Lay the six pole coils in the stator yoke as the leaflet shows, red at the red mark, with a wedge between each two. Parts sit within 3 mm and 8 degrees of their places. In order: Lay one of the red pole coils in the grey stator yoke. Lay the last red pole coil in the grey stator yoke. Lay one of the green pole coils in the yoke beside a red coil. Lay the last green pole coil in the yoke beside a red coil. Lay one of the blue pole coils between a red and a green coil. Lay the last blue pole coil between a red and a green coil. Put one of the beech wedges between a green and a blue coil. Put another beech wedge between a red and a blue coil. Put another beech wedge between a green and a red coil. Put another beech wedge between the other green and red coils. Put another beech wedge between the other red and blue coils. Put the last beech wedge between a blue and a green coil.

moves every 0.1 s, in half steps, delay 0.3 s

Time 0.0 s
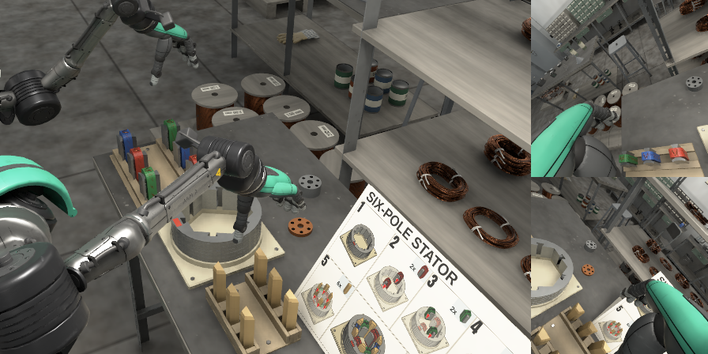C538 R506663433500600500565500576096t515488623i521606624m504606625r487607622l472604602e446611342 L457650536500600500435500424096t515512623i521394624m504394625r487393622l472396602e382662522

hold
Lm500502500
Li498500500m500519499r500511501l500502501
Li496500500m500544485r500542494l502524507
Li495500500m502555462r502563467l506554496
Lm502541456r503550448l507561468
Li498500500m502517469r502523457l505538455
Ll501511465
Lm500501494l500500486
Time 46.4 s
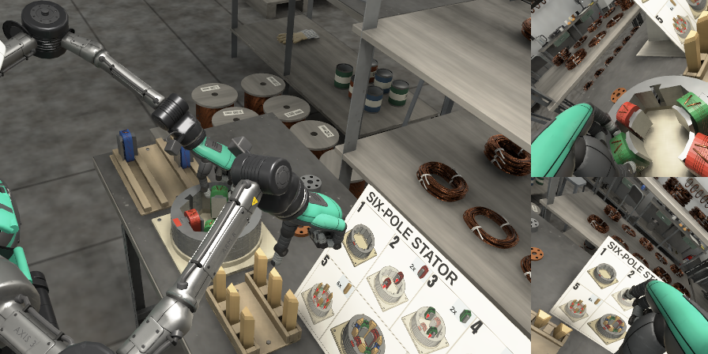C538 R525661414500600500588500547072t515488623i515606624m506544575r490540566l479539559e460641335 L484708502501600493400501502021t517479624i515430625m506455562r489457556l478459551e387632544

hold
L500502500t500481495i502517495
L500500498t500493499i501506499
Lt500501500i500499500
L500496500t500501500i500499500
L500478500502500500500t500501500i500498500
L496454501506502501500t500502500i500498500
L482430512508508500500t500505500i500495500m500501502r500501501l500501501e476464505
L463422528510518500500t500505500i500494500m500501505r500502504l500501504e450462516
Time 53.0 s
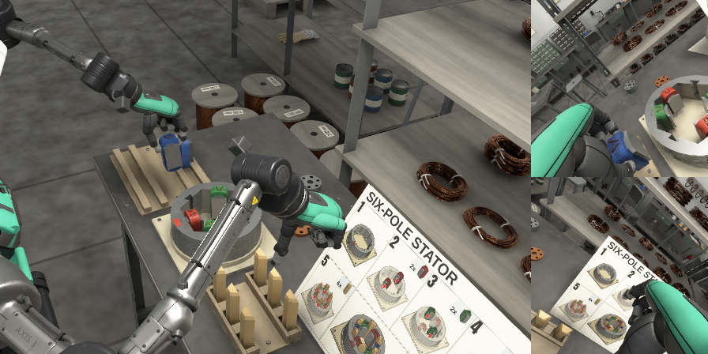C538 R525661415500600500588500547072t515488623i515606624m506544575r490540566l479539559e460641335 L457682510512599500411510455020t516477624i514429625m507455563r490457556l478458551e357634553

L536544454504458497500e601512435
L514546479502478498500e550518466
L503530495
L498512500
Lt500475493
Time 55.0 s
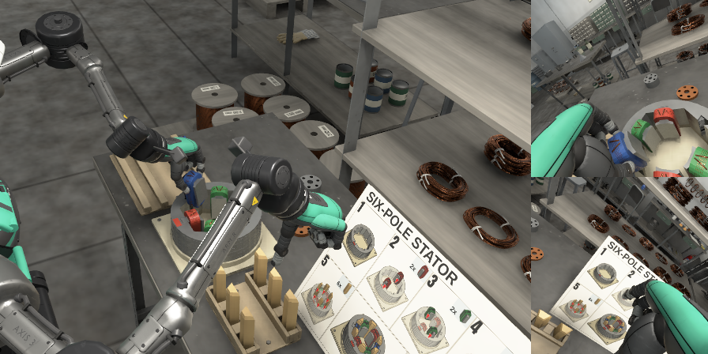C538 R525661415500600500588500547072t515488623i515606624m506544575r490540566l479539559e460641335 L469694494519598506447516417021t515478624i514429625m507455563r490457556l478458551e397635538

L493498493
L500500500493500507500
L505502507489500516500
L510504510486500521500
L512502510487500519500
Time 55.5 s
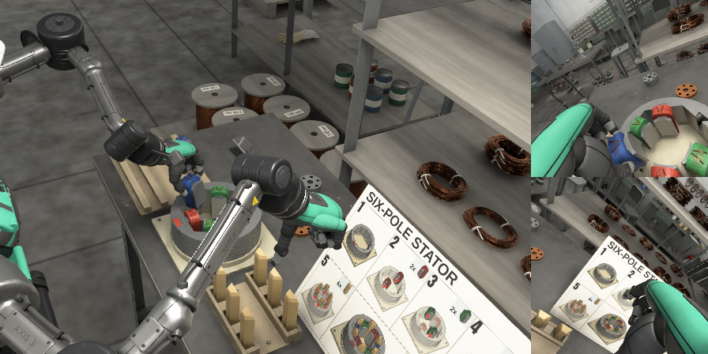C538 R525661415500600500588500547072t515488623i515606624m506544575r490540566l479539559e460641335 L469695493519598506447516417020t514477624i514429625m507455563r490457556l478458551e397636538

L507500507490500512500
hold
hold
hold
L500508500
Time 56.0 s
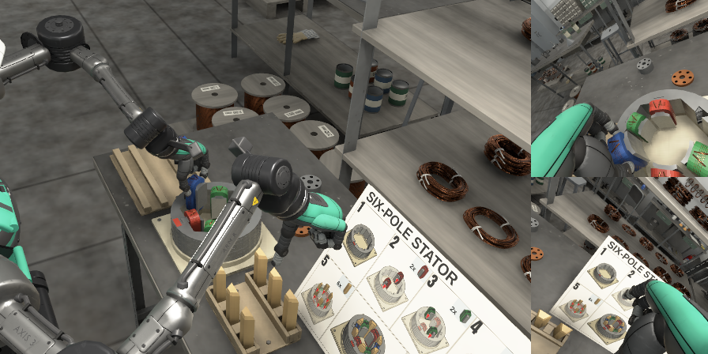C538 R525662414500600500588500547072t515488623i515606624m506544575r490540566l479539559e460641335 L471697495505600496446500416021t514478624i514429625m507455563r490457556l478458551e397637538

L500524500e502506500
L498538500e504512499
L498540500e505516497
L498538498e502518500
L500528500e504512497
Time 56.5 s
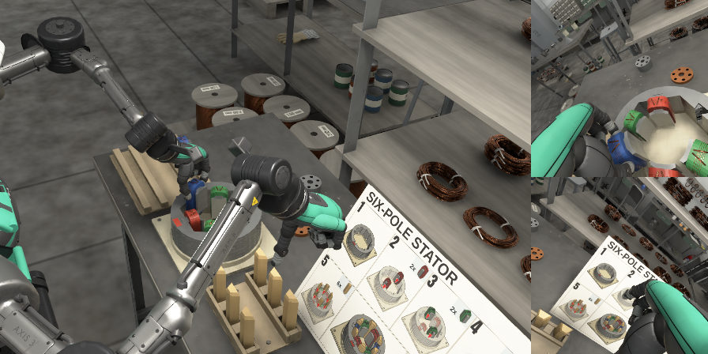C538 R525661414500600500588500547072t515488623i515606624m506544575r490540566l479539559e460641335 L471700495505600496446500416021t514478624i514429625m507455563r490457556l478458551e397638538

L498518500
L500508498
L500500498
hold
hold
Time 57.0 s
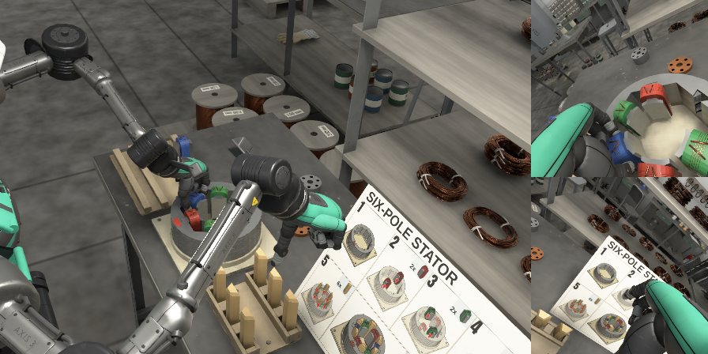C538 R525661414500600500588500547072t515488623i515606624m506544575r490540566l479539559e460641335 L471709495505600496446500416021t515478624i514429625m507455563r490457556l478458551e398642538

L500502500t501487497i502512497
L500500500t499500500i500501500
Lt500501500i500499500
L500496500t500501500i500499500
L500476498502500502500t500502500i500498500
L498450500505498503500t500502500i500498500
L496426519505490507500t500507500i500493500m500501504r500502504l501502502
L489422545504476509500t501506500i501495500m500502507l500501503e487460507
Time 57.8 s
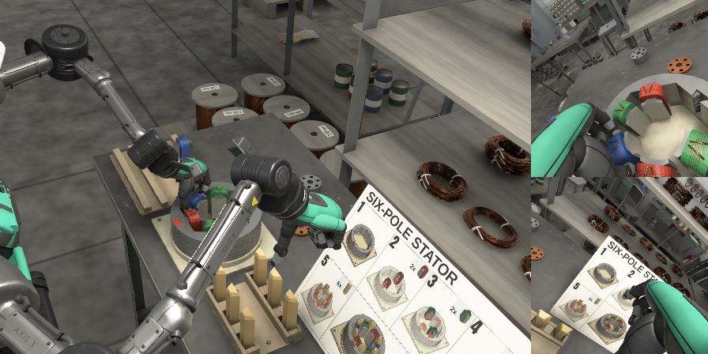C538 R525661414500600500588500547072t515488623i515606624m506544575r490540566l479539559e460641335 L471709495505600497446500416024t514480624i514427625m507455563r490457556l478458551e398642538

L480444584501456506500t501504500m500502507r500502507l501502506e476472515
L470472616501440504500m500500506r500500504l500501504e466488523
L466492635500430502500m500500505r500500504e459504529
L464496638502428502500l500500502e463490522
L465502633502428502500t500499500r500500502e471488516
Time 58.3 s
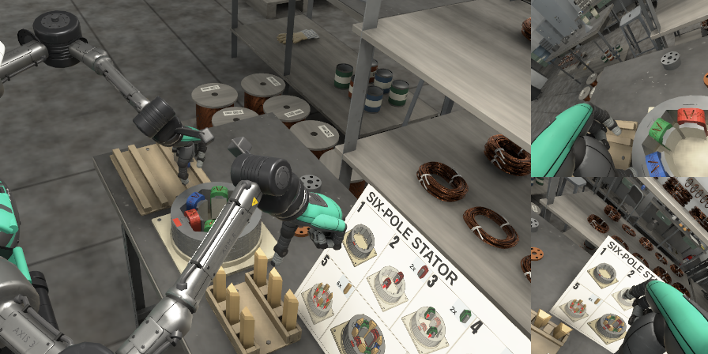C538 R525661414500600500588500547072t515488623i515606624m506544575r490540566l479539559e460641335 L468693507501600500466500406032t515486625i515421625m507457570r490459561l478460555e396635539

L468502629502430500500e481478508
L472512614500436500500r500501501l501500501e489486504
L477518592500448500500r500501501
L485528558500468502500l500500501
L493532528502484502500r500500501
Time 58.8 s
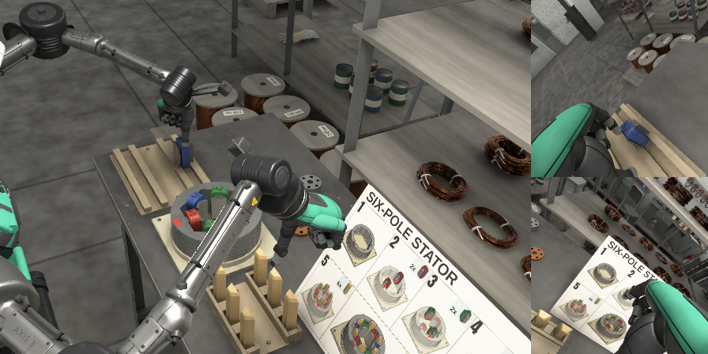C538 R525661414500600500588500547072t515488623i515606624m506544575r490540566l479539559e460641335 L459693541500600500528500404032t515486625i515421625m507457574r490459565l478460558e387633544

L500534508
L500534502
L500538500
L500544500l501501500
L500538500
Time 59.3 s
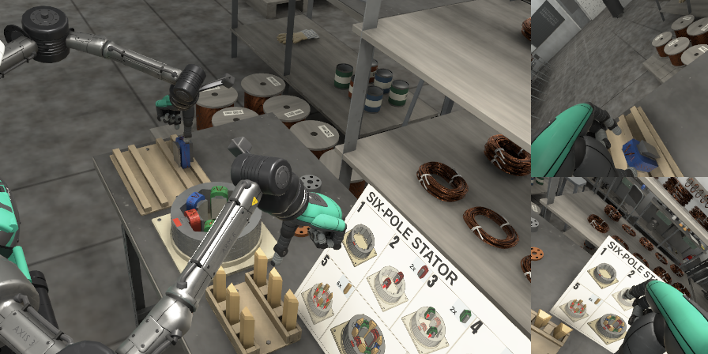C538 R525661414500600500588500547072t515488623i515606624m506544575r490540566l479539559e460641335 L457701552499600500547501412032t515486625i515421625m507457574r490460566l478460559e387635544

L500526498
L502512498
hold
hold
hold
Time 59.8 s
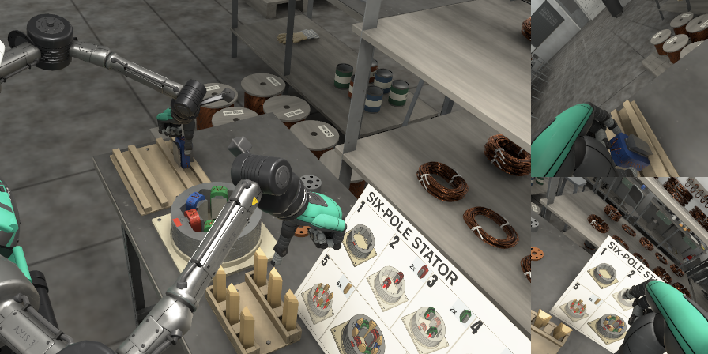C538 R525661414500600500588500547072t515488623i515606624m506544575r490540566l479539559e460641335 L457710552499600501547501412032t515486625i515421625m507457574r490460566l479461559e388640544

Lt500494500i500505500
Lt500489500i500511500
Lt500488500i500512500
Lt500495499i501505499r500500499
Lt501488497i502513497m500500498r500500497l500499498
Lt502479494i503522494m500500497l500500497
L500496500t502477493i503523493m500500497r500500497
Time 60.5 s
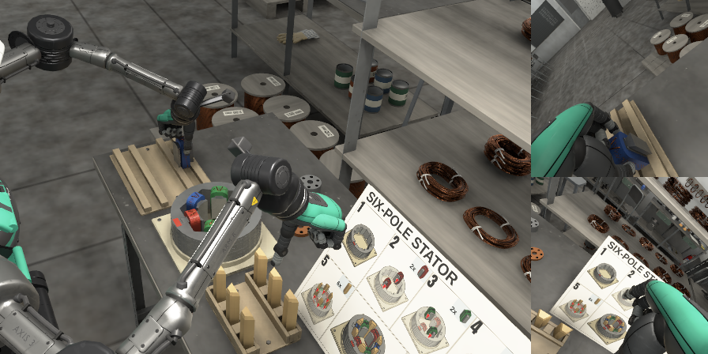C538 R525661414500600500588500548072t515488623i515606624m506544575r490540566l479539559e460641335 L457710552499600501547501412021t515478625i515427626m507457574r490460566l479461559e389640544

L500490500t502475493i503525493m500500497r500500497l501500498
L498476500m500500497l501499498
L498454498m500500497r500500497l501499498
L499428496500500498500m500500497l500500498e492462502
L501398496m500500497r499500497l500500498e492452500
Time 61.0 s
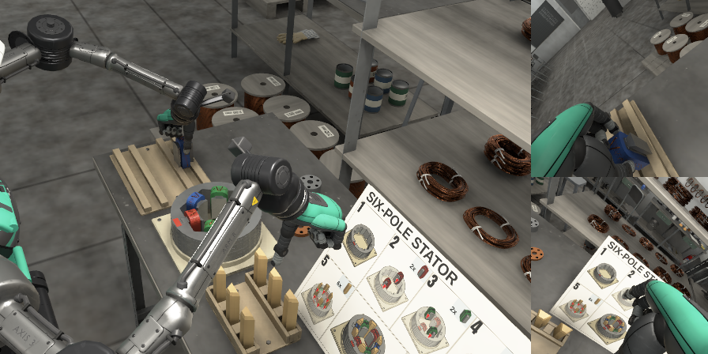C538 R525661414500600500588500547072t515488623i515606624m506544575r490540566l479539559e460641335 L457710552499600501547501412019t516477624i515429625m507457570r491460562l479461556e389640544

L507388484500508500500e496438493
L519392462498518500500m500500497r500499498l500499498e506420480
L535420432494528501500e521438471
L555454406492538500500e538464466
L562488390492546502500m500499499r499499499l500499499e548492466
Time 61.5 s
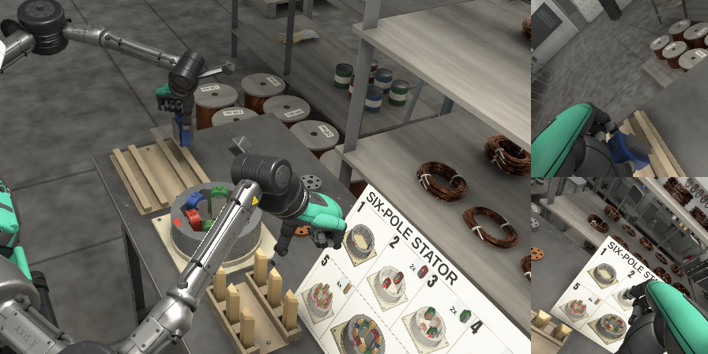C538 R525661415500600500588500547072t515488623i515606624m506544575r490540566l479539559e460641335 L458689550500600500544500410019t516477624i515429625m507457565r490460558l479460553e387631544

L567492387492550502500e553492459
L565494385492550502500e553496457
L563496384492550502500m500499500r500499499e552498453
L561494386492550502500e551500451
L562496390491548504500e550504445
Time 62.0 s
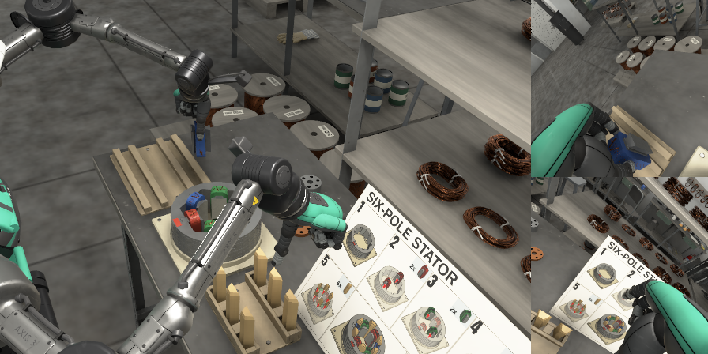C538 R525662415500600500588501547072t515488623i515606624m506544575r490540566l479539559e460641335 L472682524497600494508494400020t516477624i515429625m507456563r490458557l478459551e396622536

L564496390493548504500e550514443
L565498385493548504500e552518435
L556512399495542503500e547522438
L541532427495532503500e530522455
L520542459496520501500
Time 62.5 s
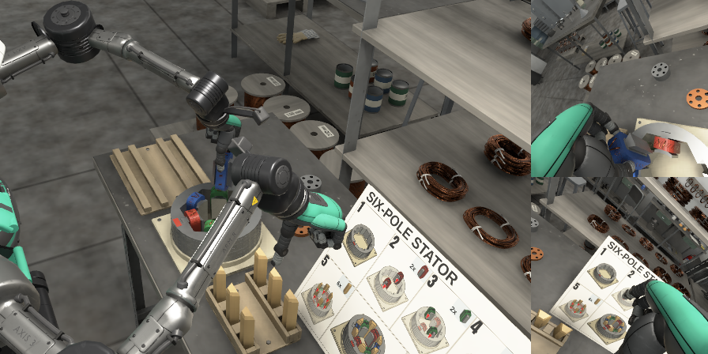C538 R525661414500600500588500547072t515488623i515606624m506544575r490540566l479539559e460641335 L488682495490599490466487407020t516477624i515429625m507455563r490458556l478459551e409623522

L505540485
L500526498
L498510502
hold
hold
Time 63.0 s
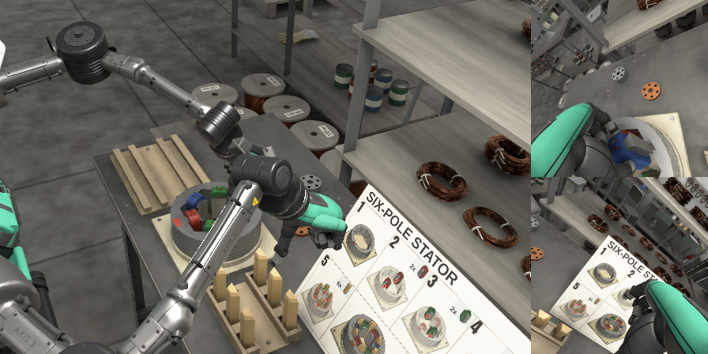C538 R525661414500600500588500547072t515488623i515606624m506544575r490540566l479539559e460641335 L495690481485598490448484416020t516477624i515429625m507455563r490458556l478459551e417629511

hold
L500498500502502502500
L502504500505502503500
L502506498505502503500
L502506498
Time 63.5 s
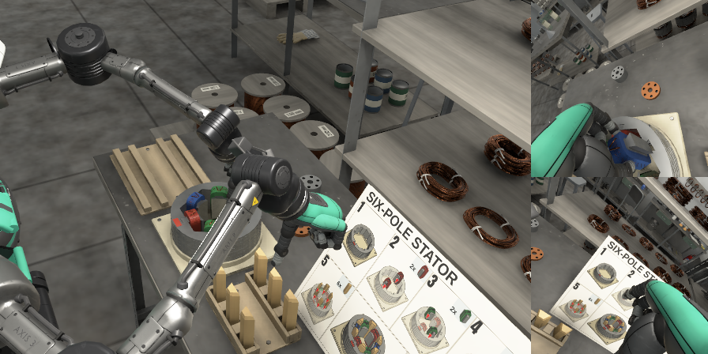C538 R525661414500600500588500547072t515488623i515606624m506544575r490540566l479539559e460641335 L495692481486598490448484416020t516477624i515429625m507455563r490458556l478459551e417630512

L502502500
L503500504
L505498505
L505498505
L500498500505500493500
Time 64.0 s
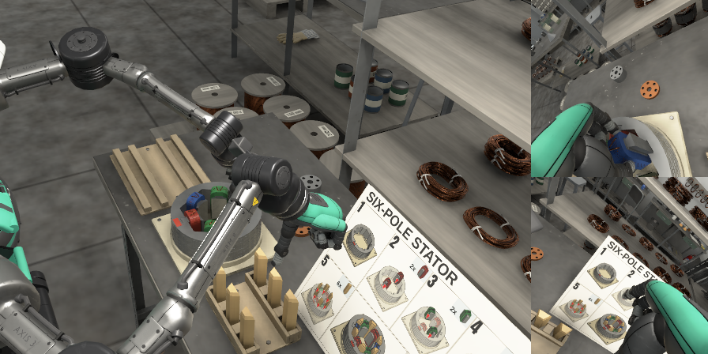C538 R525661414500600500588500547072t515488623i515606624m506544575r490540566l479539559e460641335 L496694481484598493447485416020t516477624i515429625m507455563r490458556l478459551e418631510

L491500496511500484500
L486504491514500479500
L486504491513500481500
L491502494508500488500
hold
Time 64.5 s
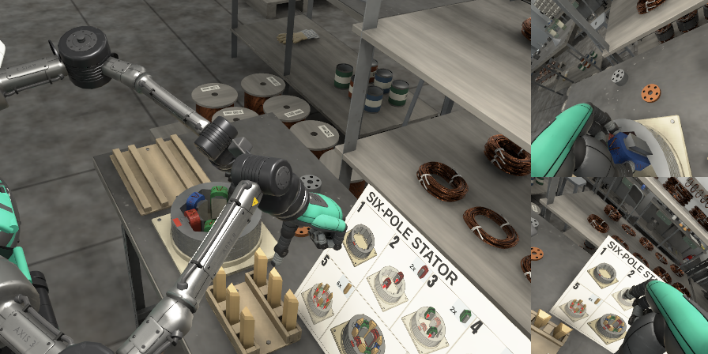C538 R525661414500600500588500547072t515488623i515606624m506544575r490540566l479539559e460641335 L496695481491600497446492416020t515477624i515429625m507455563r490458556l478459551e418631511

L498494498
hold
hold
hold
L500508498
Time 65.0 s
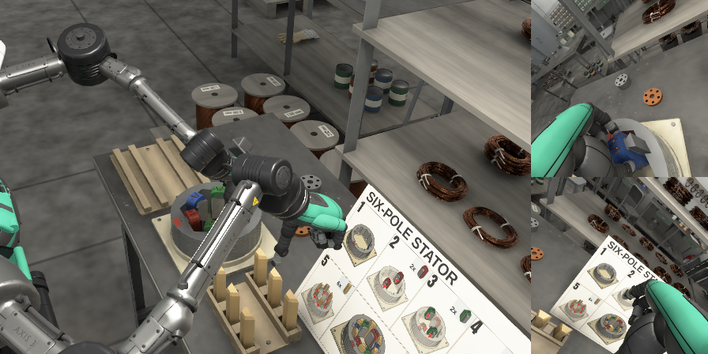C538 R525661414500600500588500547072t515488623i515606624m506544575r490540566l479539559e460641335 L495696480498600502446500416020t515477624i515429625m507455563r490458556l478459551e417630512

L500524498e505510495
L498538498e507512493
L500540498
L500536498
L498528498
L498518500
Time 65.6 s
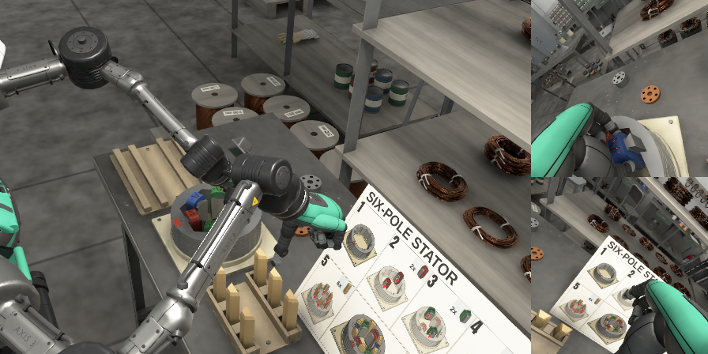C538 R525662414500600500588501547072t515488623i515606624m506544575r490540566l479539559e460641335 L495701480497600502446500416020t515477624i515429625m507455563r490458556l478459551e418632511

L498510500t501475492i504525492
hold
hold
Rt500505501i500495501 L500500500502500500500t500487497i501513497
Rt500511502i500490502 Lt500501500i499500500
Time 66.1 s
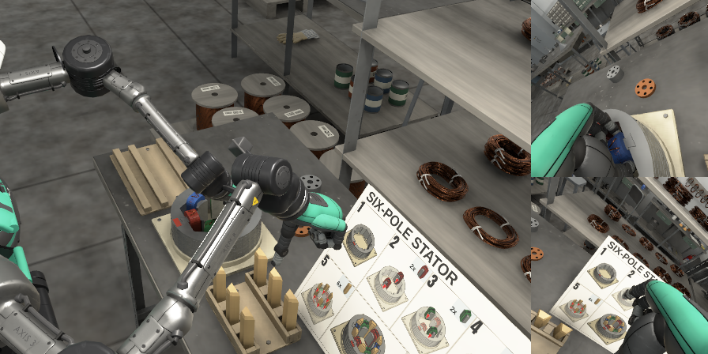C538 R525661414500600500588500547072t515488623i515606624m506544575r490540566l479539559e460641335 L495709480498600502446500416020t515477624i515429625m507455563r490458556l478459551e419635511

Rt500511501i500488501 L498498500i499499500
Rt500513500i500487500 L498494500t500501500i500498500
Rt500510500i500489500 L500474500t500501500i500498500
R498500500t500511500i500488500 L500448502498500498500t500502500i500498500
R496506503t500512500i500488500 L495418505497500496500t500508500i500494500m500501504r500500503l500500502e487456515
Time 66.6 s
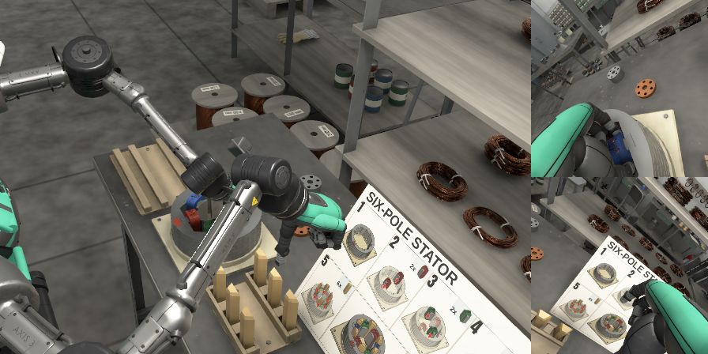C538 R525661414500600500588500547057t515497625i515596626m506544575r490540566l479539559e460641335 L495709480498600503446501416023t515479624i515427626m507455563r490458556l478459551e419635510

R495516505t500511500i500488500 L487400515497502496500t500506500m500502507r500501504l500501503e475444527
R493528507t500510500i500489500 L472402542498508498500i500497500m500502508r500503504l501502506e456444554
R494538509t500509500i500495500 L453418572498512500500m500500506r500501505e434454580
R494550513t500498500 L438442600500516500500m500499504r500501505l500500503e413468597
R493556516t501509498i501488497m500500498r500501498l500500499 L429458614500520500500r500500504l500500502e397480600
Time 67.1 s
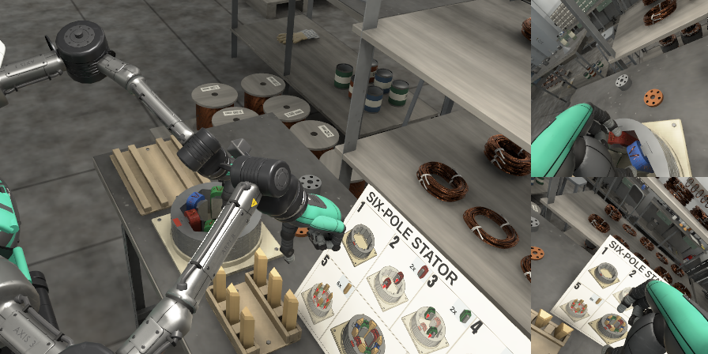C538 R525663415500600500588500548030t515515625i516576625m506544575r490540566l479539559e460641335 L494694481500600501446501416032t515485624i515421626m507456567r490458559l478459553e416627514

R493562518502502500500t500502500i499498500m500500499r500501500l501500500 L425468617500522502500l500500502e384488594
R493564518t500507499i500495499 L425466615500520502500m500500501r500500502
R491564518t500515497i501488497m500500498r500500498l500501498 L424468613500520502500r500500501
R491558516t499500500i499503500m500500501r500499500l500500501 L426468612500520500500
R493550516r500500501l500500501 L427468616500520500500e370522544
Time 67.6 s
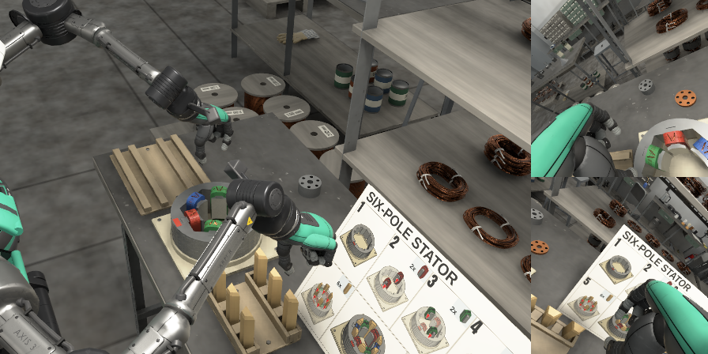C538 R523676418500600500588500547014t516525624i516564624m506544573r490540565l479539559e459644334 L479679506501600501434501425033t515486624i515421626m507456573r490460565l478460558e393619537

R494542513i499510502 L428468618500520502500e374526531
R494534509t500496501 L428466618500520502500e382532519
R493526507 L427468614500520502500e396534508
R495518505 L435470603500518500500e413530501
R496512503 L446476586500516500500
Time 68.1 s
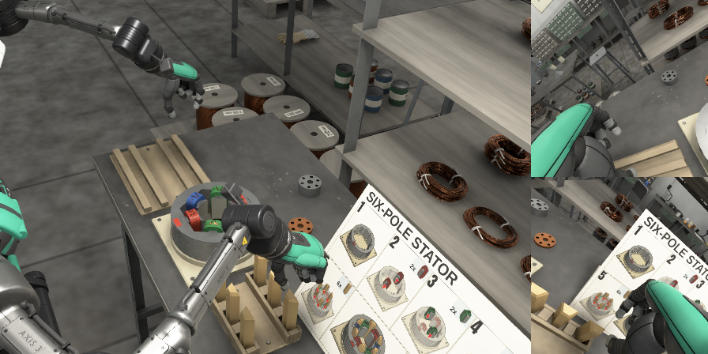C538 R522690422500600500588500547015t514526624i515568625m506544574r490540566l479539560e460647335 L460670535501600501421501438033t515486624i515421626m507456574r490460566l478460559e360624551

R498506502 L463482562500512500500
R500504500 L477490539500508502500
L489494518
hold
hold
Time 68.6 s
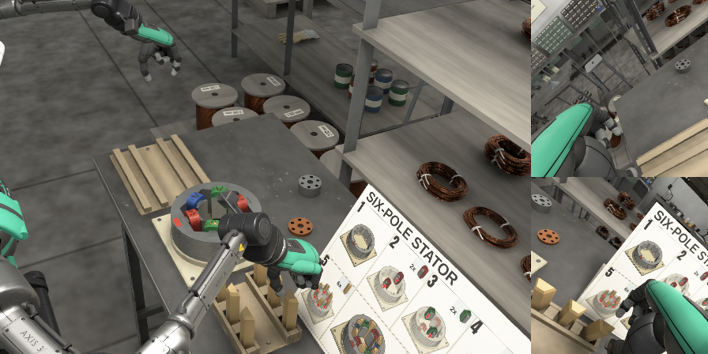C538 R520695424500600500588500547017t515524625i515569625m506544574r490541566l479539560e460648335 L445664559501600500413501451033t515486624i515421626m507456574r490460566l478460559e339632552

L500500500
hold
hold
hold
L502500500
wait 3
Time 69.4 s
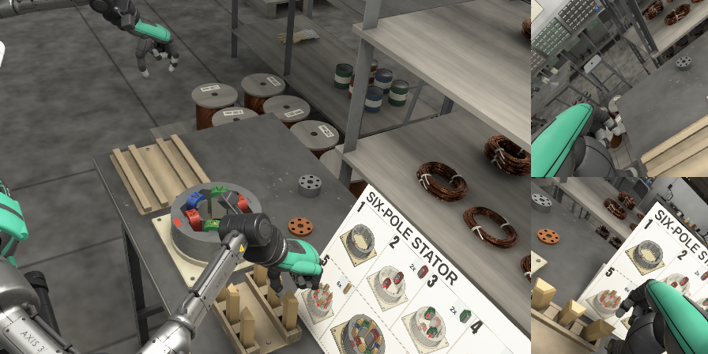C538 R521695424500600501588500547017t515524625i515569625m506544574r490541566l479539560e460648335 L444663562500600501412501452033t515486624i515421626m507456574r490460566l478460559e338632552

R498520500498502500500
R498542500
R500550500
R502542500 L500500500
R500524500
hold
